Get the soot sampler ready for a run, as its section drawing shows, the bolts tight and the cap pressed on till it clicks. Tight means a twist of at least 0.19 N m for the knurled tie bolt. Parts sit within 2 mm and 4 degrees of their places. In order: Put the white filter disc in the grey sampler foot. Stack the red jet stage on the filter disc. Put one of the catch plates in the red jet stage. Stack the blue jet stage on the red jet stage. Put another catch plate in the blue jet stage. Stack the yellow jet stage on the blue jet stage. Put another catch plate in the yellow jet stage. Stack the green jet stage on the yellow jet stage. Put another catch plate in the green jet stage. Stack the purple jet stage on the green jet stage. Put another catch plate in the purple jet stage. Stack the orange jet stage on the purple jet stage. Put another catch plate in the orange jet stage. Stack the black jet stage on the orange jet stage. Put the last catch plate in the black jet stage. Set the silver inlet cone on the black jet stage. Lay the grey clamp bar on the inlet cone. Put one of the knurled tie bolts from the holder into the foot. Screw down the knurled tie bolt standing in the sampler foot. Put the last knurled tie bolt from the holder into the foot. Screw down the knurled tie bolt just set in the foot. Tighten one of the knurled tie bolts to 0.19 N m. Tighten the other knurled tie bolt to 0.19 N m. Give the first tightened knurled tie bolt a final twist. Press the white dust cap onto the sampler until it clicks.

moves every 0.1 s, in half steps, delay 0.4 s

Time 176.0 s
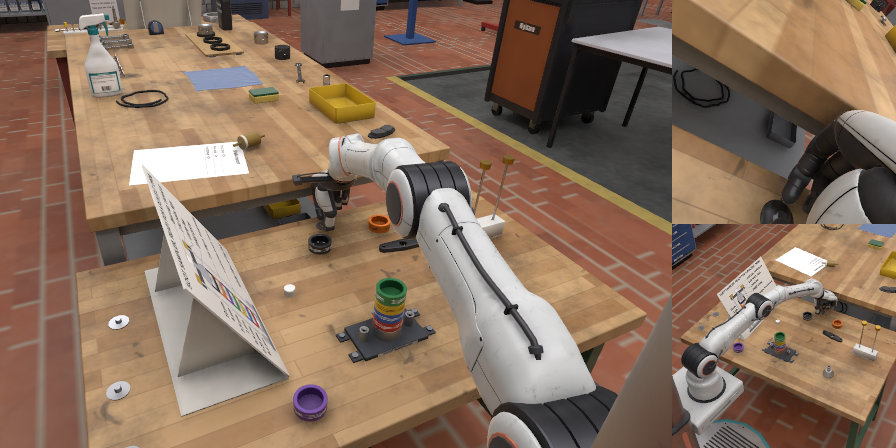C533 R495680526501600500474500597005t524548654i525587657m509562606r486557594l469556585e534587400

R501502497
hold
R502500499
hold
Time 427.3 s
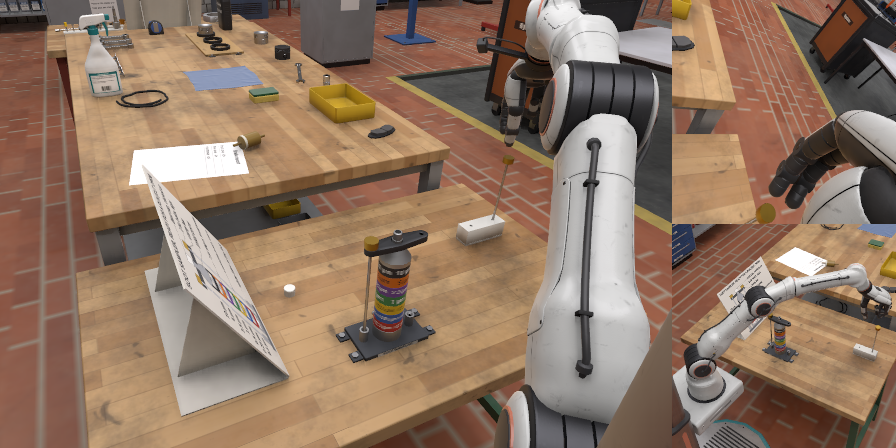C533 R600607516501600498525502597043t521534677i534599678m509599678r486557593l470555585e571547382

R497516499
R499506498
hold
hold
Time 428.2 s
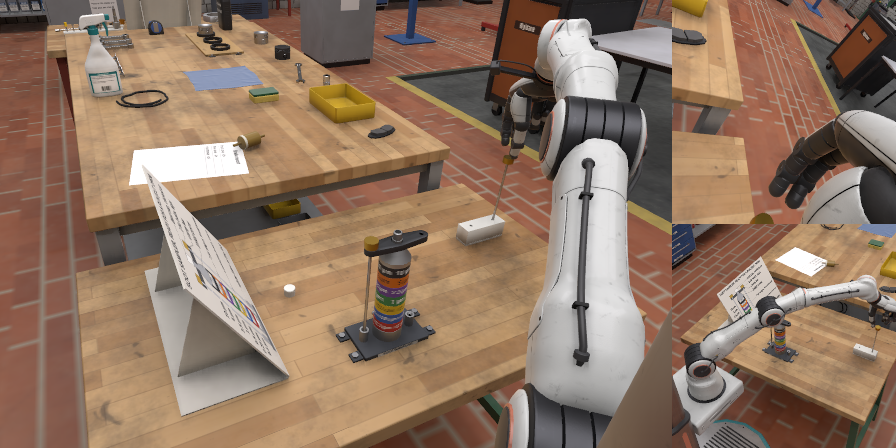C533 R605617521501600499517500599043t521534677i534599678m509599678r486557593l470555585e577559389

R498518496
R496518497
R496516497
R498516496
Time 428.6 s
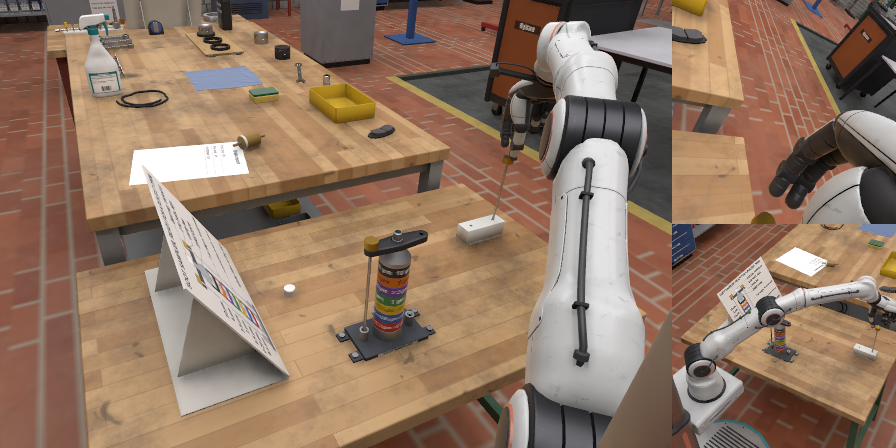C533 R605619521501600500517500599043t521534677i534599678m509599678r486557593l470555585e577559389

R499512498
hold
hold
hold
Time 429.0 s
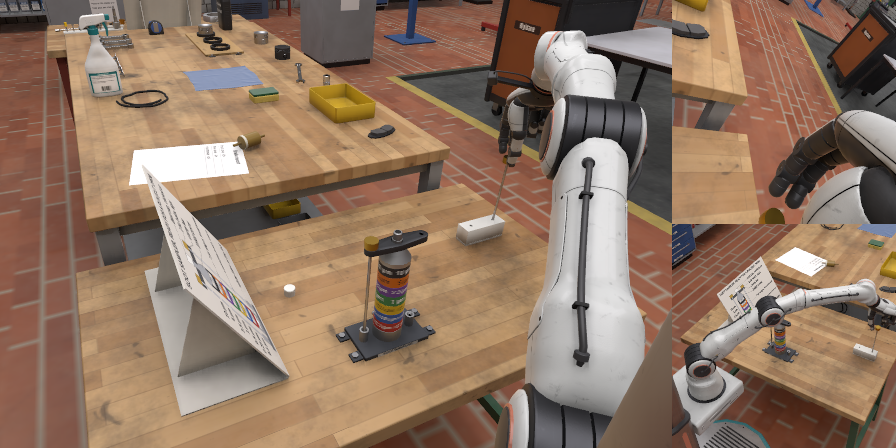C533 R604623521500600499517501599043t521534677i534599678m509599678r486557593l470555585e577559389

hold
hold
R497496495
hold
R496496497
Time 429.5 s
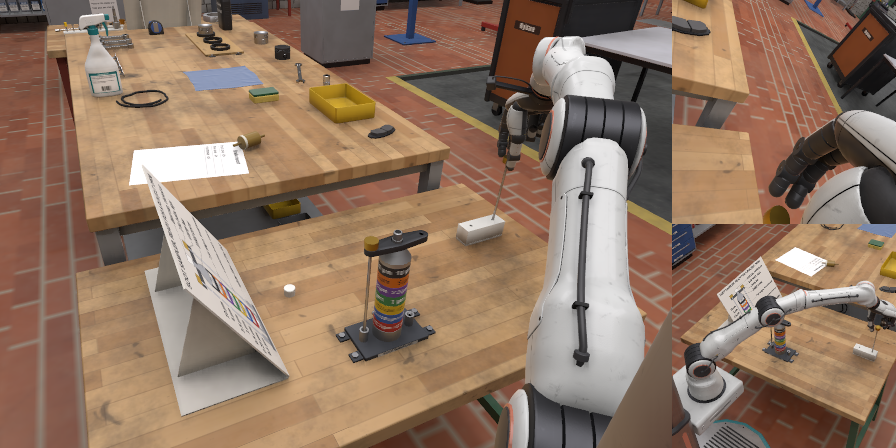C533 R604625521500600500517500599043t521534677i534599678m509599678r486557593l470555585e577559389

hold
hold
Rt500504500i500497500m500498500
Rt500506500i500495500m500496500
Rt500506500i500495500m500496500
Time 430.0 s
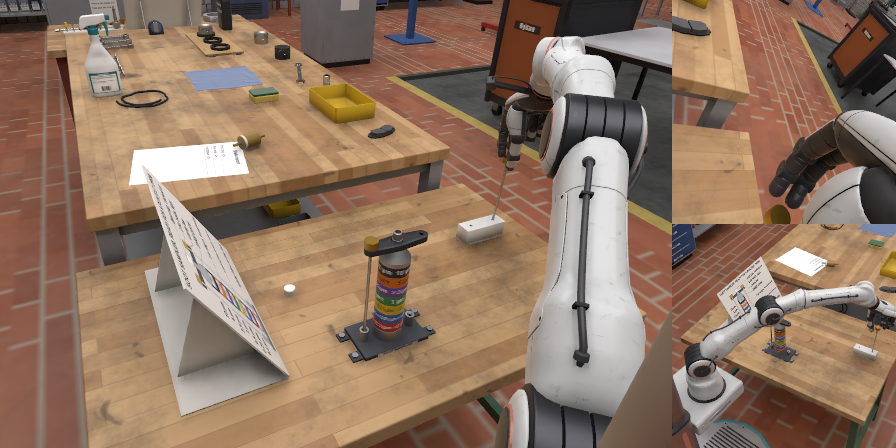C533 R604625521501600500517500599043t521534677i534599678m509599678r486557593l470555585e576558389

Rt500505500i500495500m500496500
Rt500505500i500495500m500496500
Rt500505500i500495500m500496500
Rt500505500i500495500m500496500
Rt500505500i500495500m500496500
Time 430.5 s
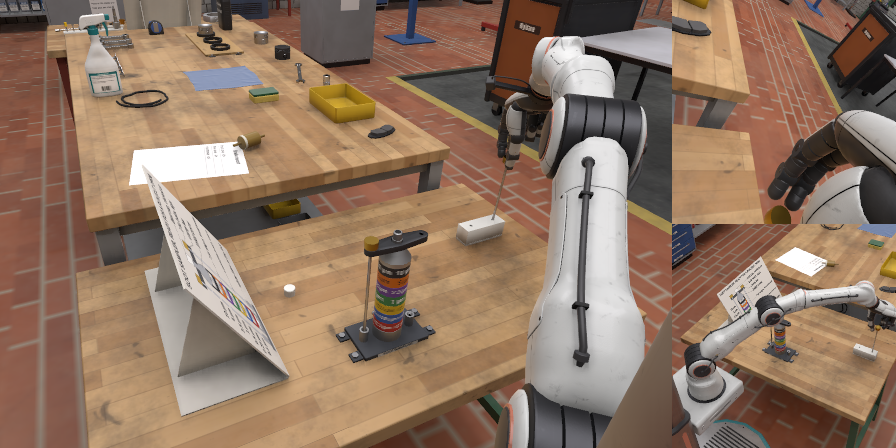C533 R604625521500600500517500599034t521539677i534595678m509595678r486557593l470555585e576558389

Rt500505500i500495500m500496500
Rt500502500i500494500m500495500
Rt500505498i500498499m500499499
Rt501514496i499495498m500496498r500501497l500500497
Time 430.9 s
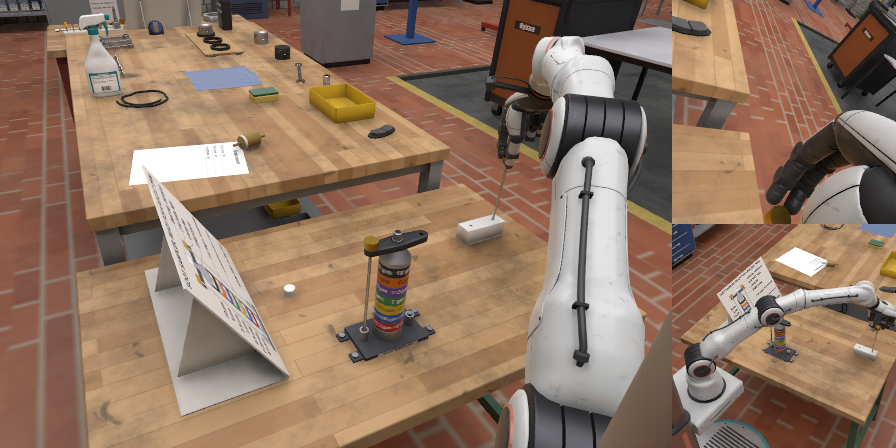C533 R604625521501600500517500599023t521545677i534589678m509591678r486557593l470555585e576558389

Rt502522492i498493496m499493496r500500496l501500496
Rt502523492i498490496m499490496r500500496l501501496
Ri498489497m499489496r500500496l501501496
Rt502520493i498489497m500489496r500500496l501501496
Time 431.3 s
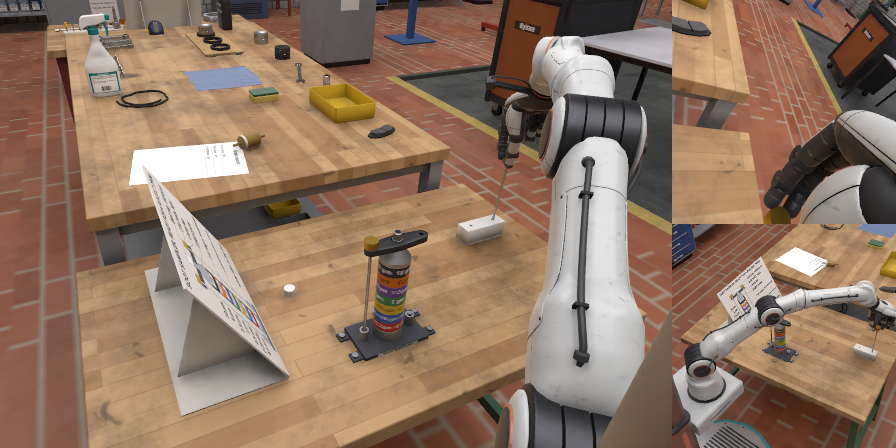C533 R604625521501600500517500599018t521546677i534584679m509587678r486557593l470555585e576558389

R501490497r500501496
R501484497r500501496l500501497
R500478496r500501496l500501497
R498476496
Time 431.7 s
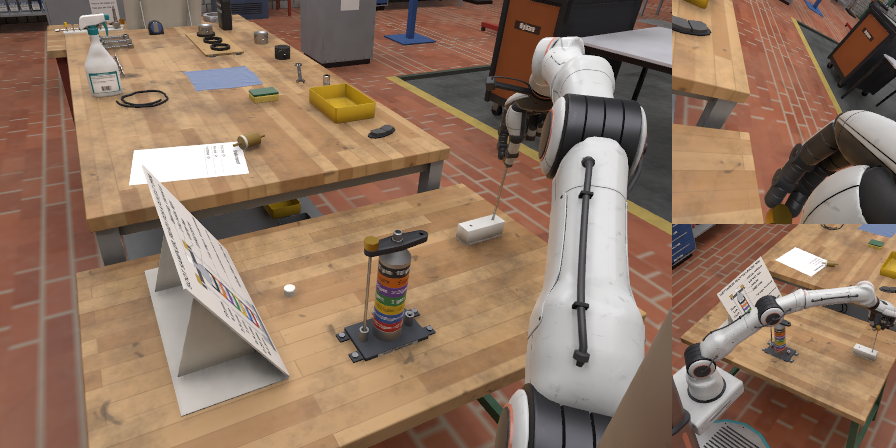C533 R604625521501600500517500599015t521550676i534585677m508588677r486557589l470556580e576558389

R498474496r499501497l500501497
R499474498
R500474496
R500472496r500502498l500501499
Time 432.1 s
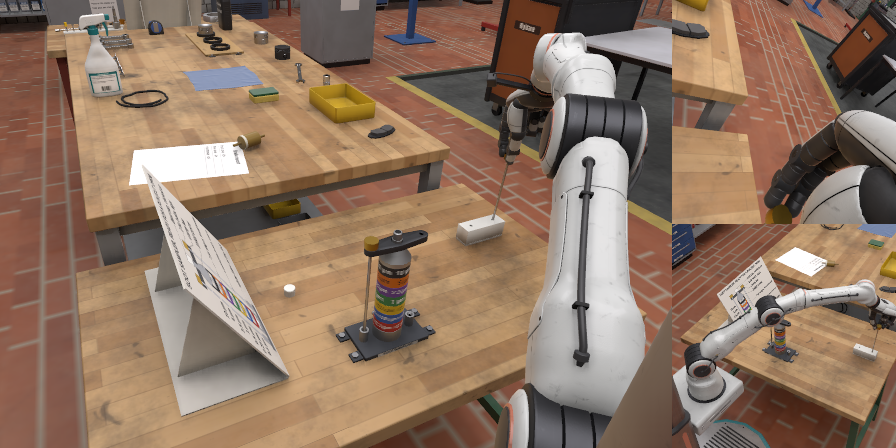C533 R604623521500600500517500599015t521550676i534584678m509588677r486558584l470558576e576558389

R498466496
R497460495
R494450489500498500500
R488440482500496500500
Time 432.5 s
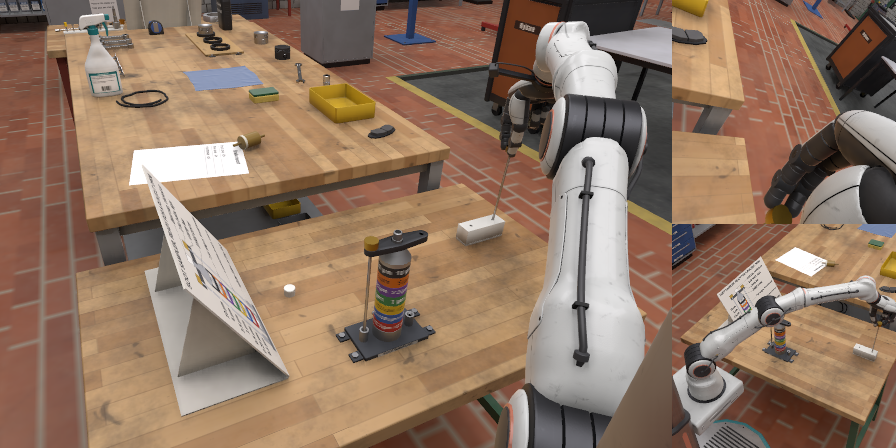C533 R604618521501600500517500599015t521550676i534584678m509588677r486559581l469559573e576558389

R480436468500494500500
R472438454499494498500
R467440448499492498500
R464442447500492500500
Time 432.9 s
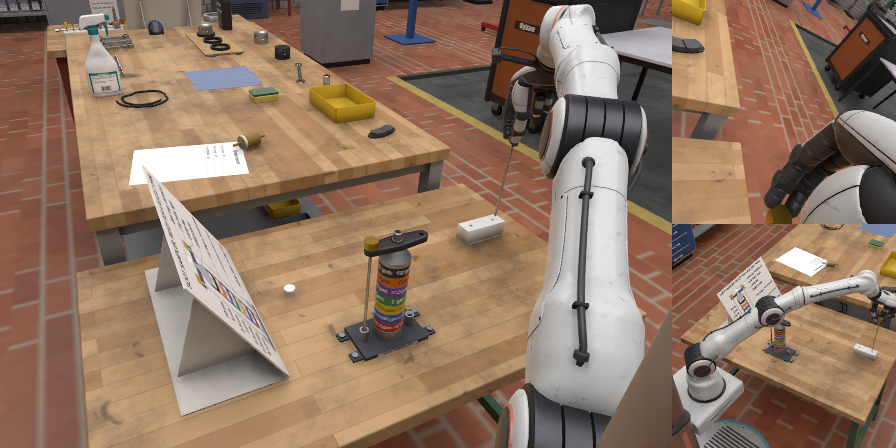C533 R604610521500600500517500599015t521550676i534584678m509588678r486560579l469560572e576558389

R466444446498492501500
R465444444497492499500
R463444445499492498500
R465446444499492498500
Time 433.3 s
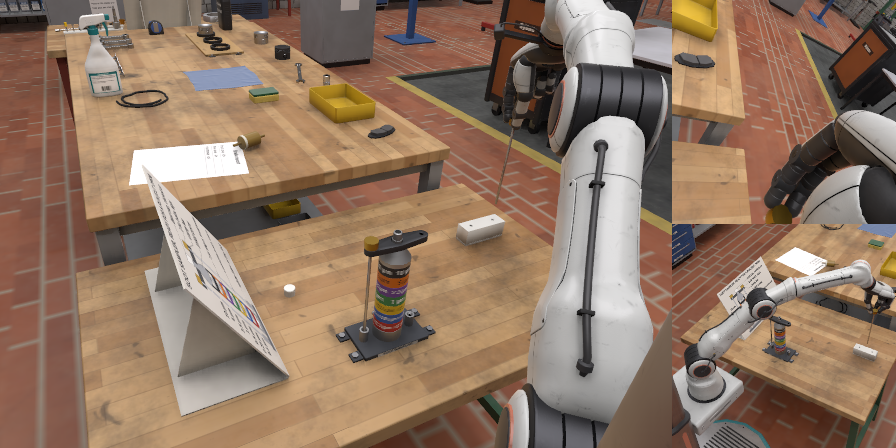C533 R599597512501600500512500599014t521550676i534584678m509588678r486560579l469560572e573546380

R464446442497490499500
R462448443497490499500
R459454443498490501500
R457462439498488501500
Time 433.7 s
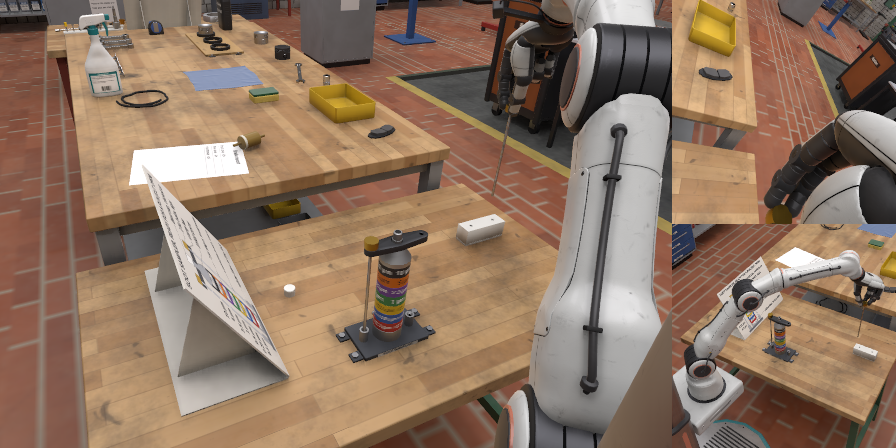C533 R591585501502600501506499600014t521550676i534584678m509588678r486560579l469560572e569534368

R454470437498486501500
R451474436498484501500
R451476436497484499500
R448476435496484502500
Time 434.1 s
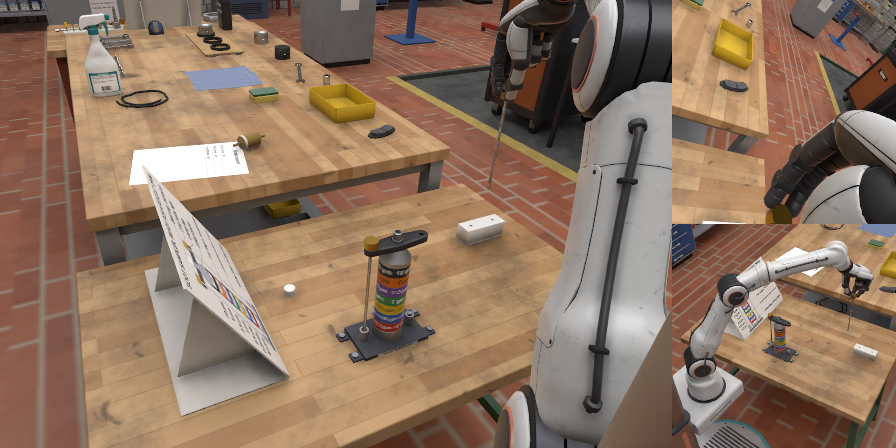C533 R583575489503600501499499600014t521550676i534584678m509588678r486560579l469560572e565526357

R449478437496484502500
R450478434498484501500
R450478434498482501500
R451478436496484502500
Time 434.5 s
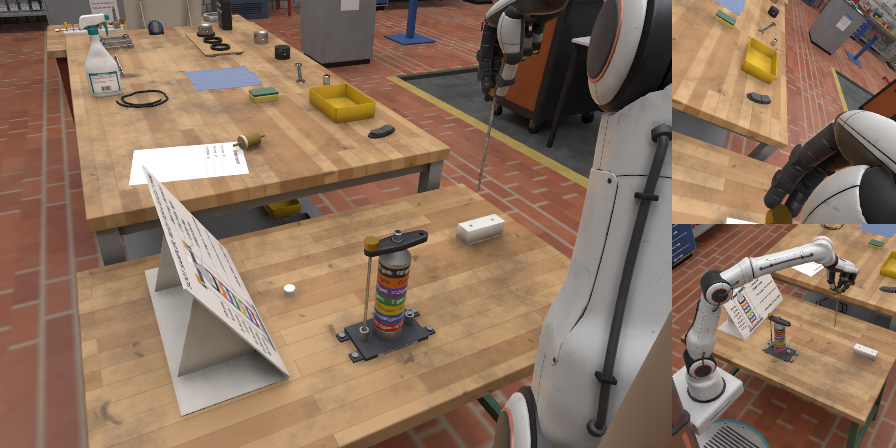C533 R573569476504600502488499599014t521550676i534584678m509588678r486560579l469560572e561520343

R452478438496484502500
R452478438498484501500
R452480438498484501500t502519494m500488495r499501500
R452486438496486502500
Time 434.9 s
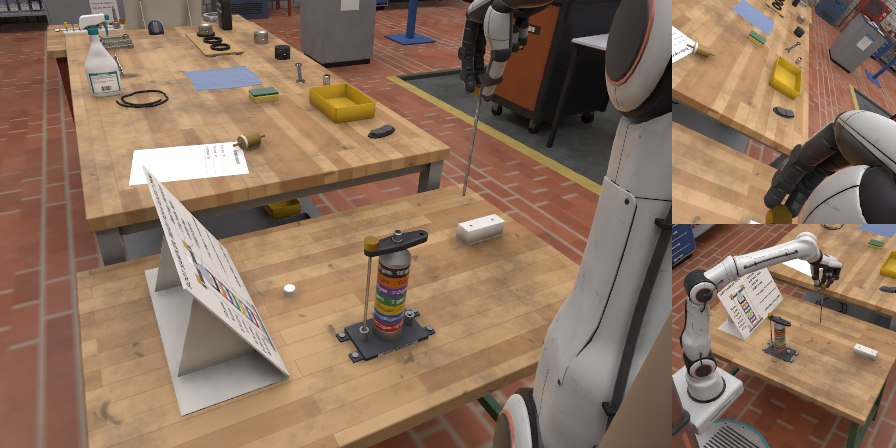C533 R562565462503600502476499597014t521550676i534584678m509588678r486560579l469560572e558517330

R452496438496490502500
R457506444
R466512455
R474514466
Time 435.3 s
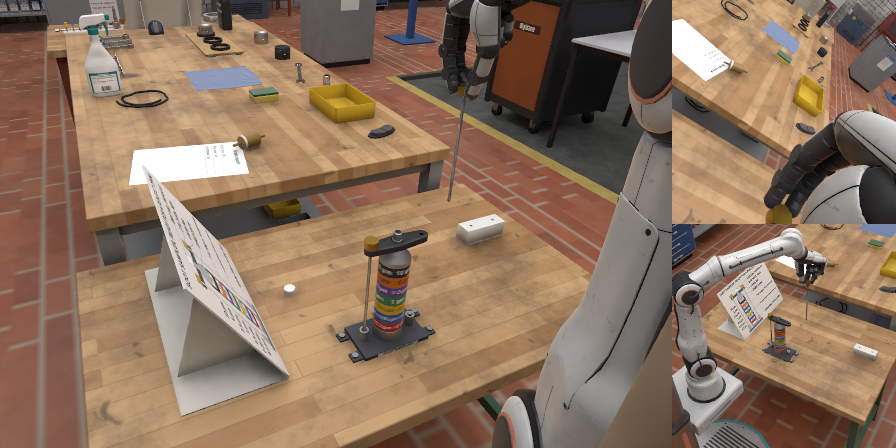C533 R552561449503600502465499594014t521550676i534584678m509588678r486560579l469560572e556516319

R483514477
R492512486
R499514494
R501510497
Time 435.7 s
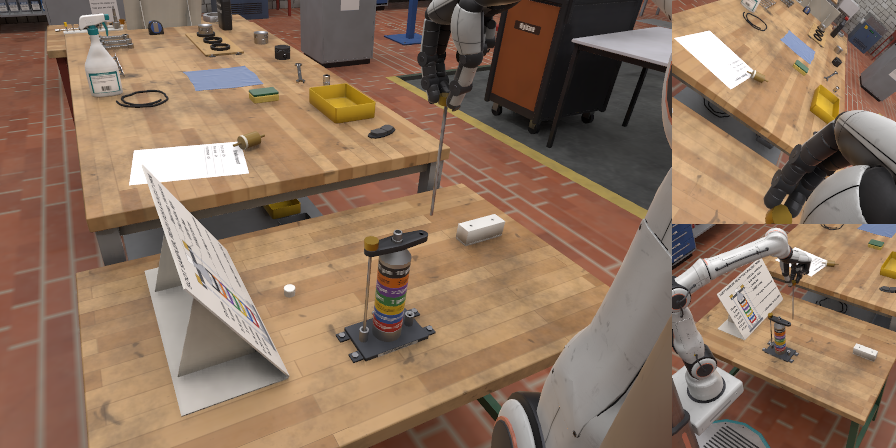C533 R543562437503600502461500592014t521550676i534584678m509588677r485561580l469560572e555516307

R500506500
hold
hold
R501498497502500499500
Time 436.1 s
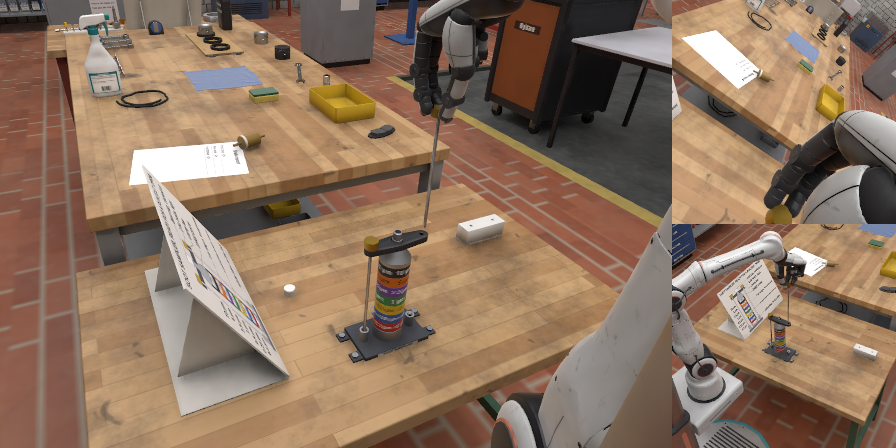C533 R540565433503600501461500592014t521550676i534584678m509588677r485561580l469560572e555517304

hold
hold
hold
hold
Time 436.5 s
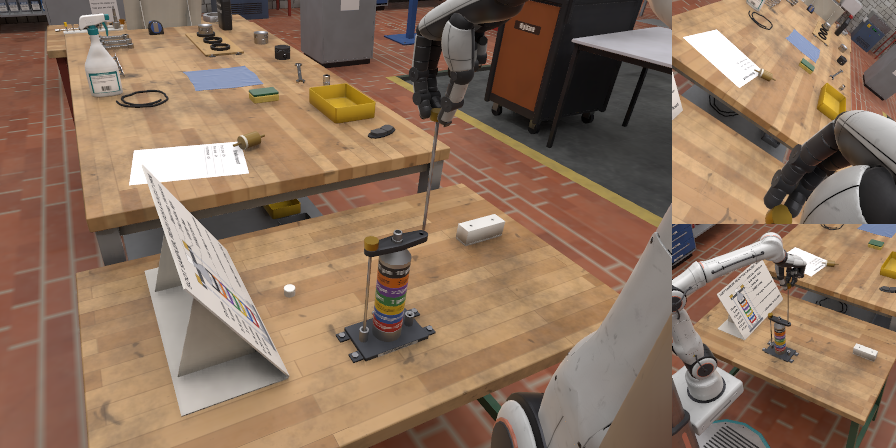C533 R540566433502600501461500592014t521550676i534584678m509588677r485561580l469560572e555517304

R503498501
R504500503
hold
hold
hold
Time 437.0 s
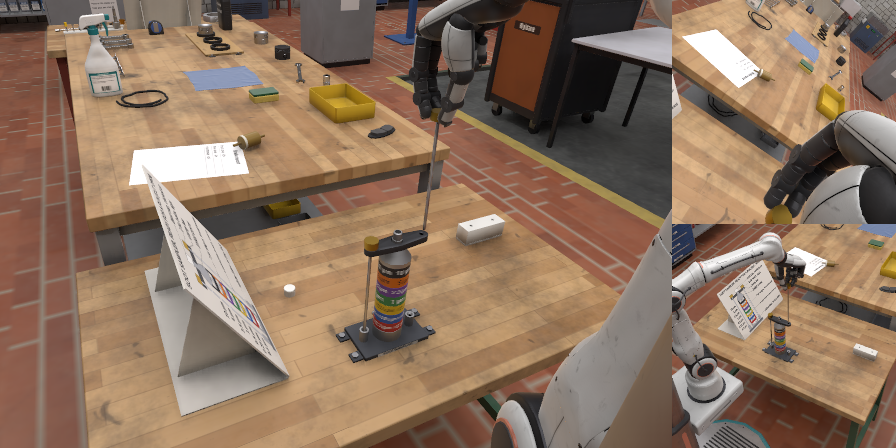C533 R540566433503600501461500592014t521550676i534584678m509588677r485561580l469560572e555517303

R499502498501500502500
R498504496
R500504496503500501500
R501504497504500503500
hold
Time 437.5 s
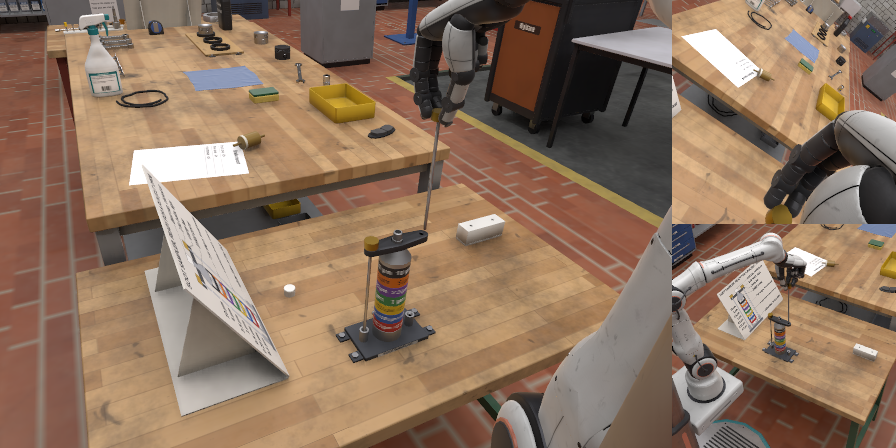C533 R540566434503600501461500592014t521550676i534584678m509588677r485561580l469560572e555517304

R502502499
hold
hold
hold
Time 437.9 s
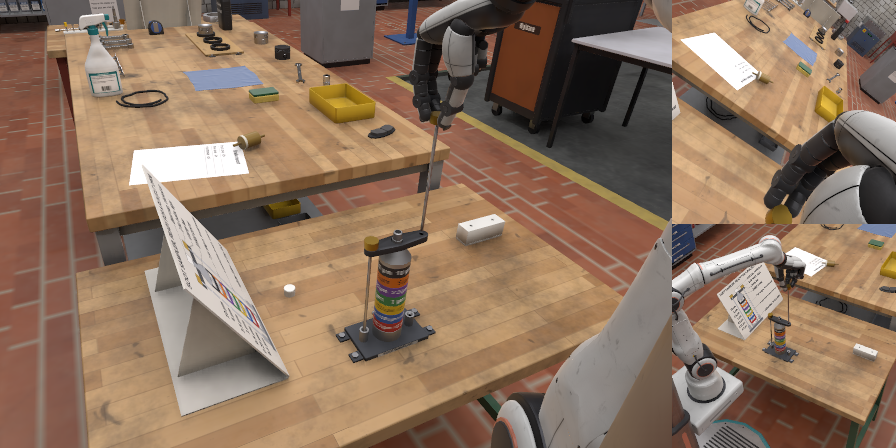C533 R540567433501600503461497592014t521550676i534584678m509588677r485561580l469560572e555517302

R500500500
R502502499
R502504499
R502504499
R500506500
R500508500
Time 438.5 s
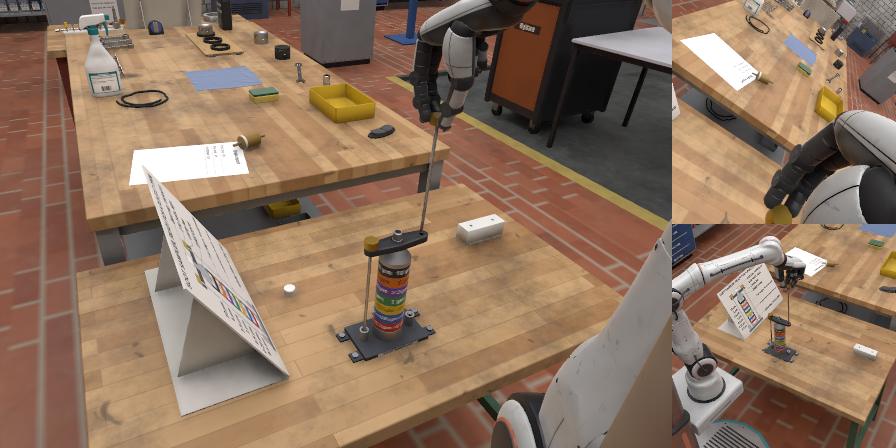C533 R540568433501600503461497592014t521550676i534584678m509588677r485561580l469560572e555517302

R500510500
R502510499
R501508497
R501508497
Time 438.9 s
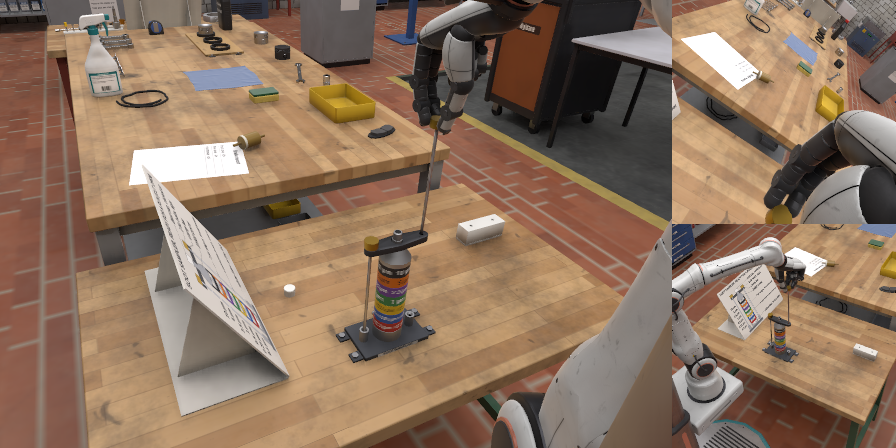C533 R540569433501600503461498592014t521550676i534584678m509588677r485561580l469560572e555517302

R500508500
R500504500499500498500
hold
hold
